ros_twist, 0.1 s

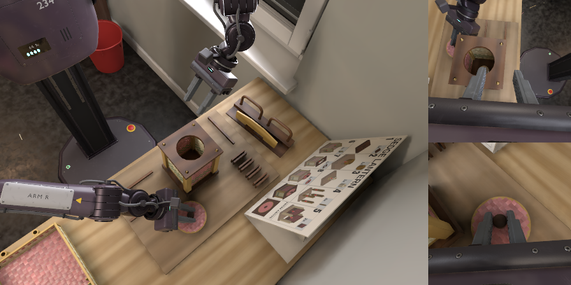R 615 61 42, 42 55 -72, 80 -60 0, 20. L 440 212 293, 1 -61 -79, -100 -2 0, 42. Base. Camera 786 -74 943, -31 34 -89, 64 76 7

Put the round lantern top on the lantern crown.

right_twist: {linear: {x: 0.001, y: -0.007, z: 0.063}, angular: {x: 0.00, y: 0.00, z: 0.00}}
right_gripper: {position: 0.000}
left_twist: {linear: {x: 0.000, y: 0.000, z: 0.000}, angular: {x: 0.00, y: 0.00, z: 0.00}}
left_gripper: {position: 0.042}
cmd_vel: {linear: {x: 0.000, y: 0.000}, angular: {z: 0.00}}
